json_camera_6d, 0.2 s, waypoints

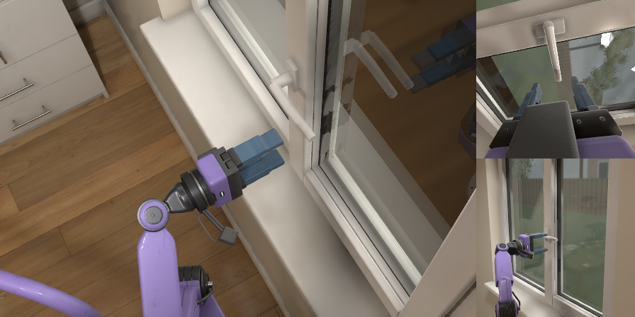R 57 -14 1057, 87 -47 15, -8 -44 -89, 61. Camera 2408, -8 -44 -90
{"arm": {"position": [0.057, -0.014, 1.057], "rotation": [-0.483, -0.768, 0.421, -0.080, -0.440, -0.894], "gripper": 0.061}}

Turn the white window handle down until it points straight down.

{"arm": {"position": [0.057, -0.014, 1.057], "rotation": [-0.482, -0.769, 0.420, -0.078, -0.440, -0.895], "gripper": 0.061}}
